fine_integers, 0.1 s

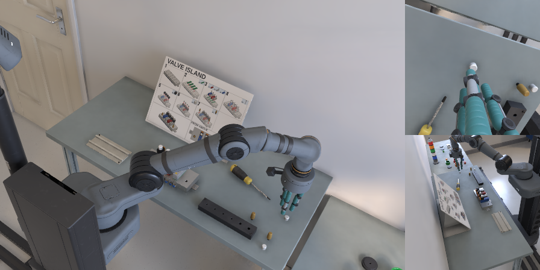R 495 -456 921, -1 0 -100, -50 -87 0, 28. Base. Camera -434 -606 2087, 63 35 -69, 55 -83 7
49499,-45647,92147,-30321,8152,161,2781,0,0,0

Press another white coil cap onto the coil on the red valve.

49901,-47010,90692,-30371,8167,-36,2780,0,-8,1
